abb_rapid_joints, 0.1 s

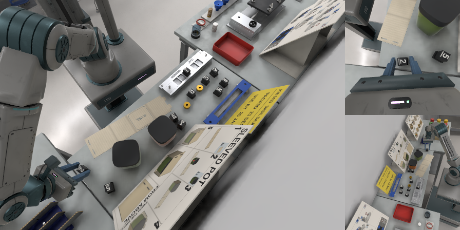R joints 26 40 -29 92 28 85 9, 416 -284 34, -15 49 -86, 96 29 0, 38. Torso joints 430. Camera 676 -112 670, -31 27 -91, 65 76 1
MoveAbsJ [25.6,39.6,-28.8,92.0,28.1,84.8,8.8], vmax, fine, tool0;
g_MoveTo 37.7;
Set_torso [430.1];

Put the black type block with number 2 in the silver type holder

g_MoveTo 0.0;
